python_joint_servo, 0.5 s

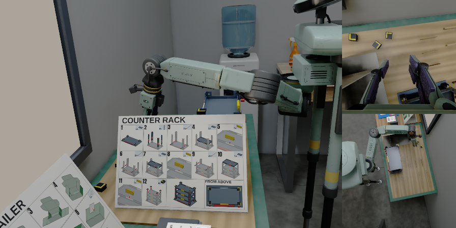R joints -69 114 84 83 61 80 -7, 790 180 195, 27 -18 -95, -19 -97 13, 51. Torso joints 615. Base. Camera 458 1263 627, 20 -92 -33, -98 -19 -7
arm.servo_j([-1.207, 1.987, 1.468, 1.445, 1.073, 1.400, -0.115])
arm.gripper.move(0.051)
torso.move(0.615)
base.move(0.000, 0.000, 0.000)

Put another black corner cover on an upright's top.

arm.servo_j([-1.028, 2.030, 1.863, 1.343, 0.978, 1.015, 0.067])
